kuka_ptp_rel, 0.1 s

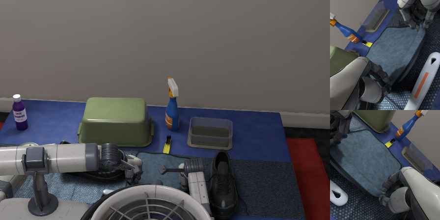R joints 4 66 11 106 67 -73 5, 436 -378 41, 1 0 -100, 99 11 1, 2, tips 16 41 122, 21 58 125, 4 57 125, -12 54 122, -27 55 110. L joints 87 -6 -91 77 57 -66 57, 453 -190 40, 0 1 -100, -84 55 1, 2, tips 16 -41 122, 21 -58 125, 4 -58 124, -12 -54 121, -27 -57 109. Torso joints 58. Camera -822 -350 1277, 82 3 -58, 6 -100 2

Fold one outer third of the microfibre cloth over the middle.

R: PTP_REL {A1 -0.40, A2 0.65, A3 2.06, A4 0.51, A5 1.78, A6 -1.24, A7 -0.98}
R: GRIP(0.0)
R: SET_index({index_x 0.3, index_y -0.9, index_z 0.0})
L: PTP_REL {A1 0.99, A2 0.09, A3 0.76, A4 2.03, A5 -0.23, A6 -2.05, A7 2.10}
L: GRIP(0.0)
